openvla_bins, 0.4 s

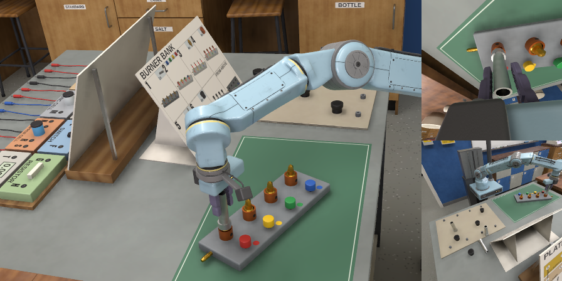R 16 143 1211, 11 85 52, 61 -47 64, 31. Base. Camera 860, -11 -85 -52

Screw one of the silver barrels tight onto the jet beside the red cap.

131 128 127 121 77 97 110 128 128 128
